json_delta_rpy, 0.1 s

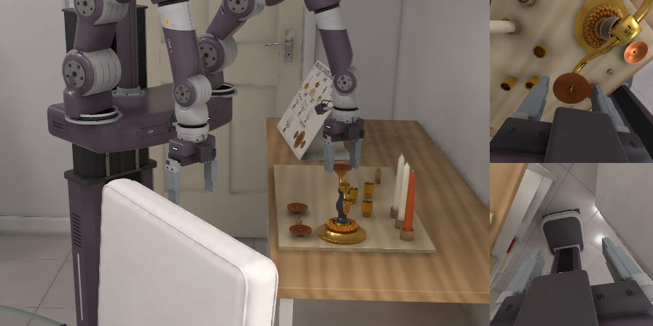R 328 -122 196, 0 0 -100, 0 -100 0, 94. L 380 346 163, 0 0 -100, -32 -95 0, 68. Base. Camera 1423 -1092 751, -66 68 -32, 71 70 2

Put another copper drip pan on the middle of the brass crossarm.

{"left": {"position": {"x": -8.9, "y": -4.4, "z": 9.8}}}
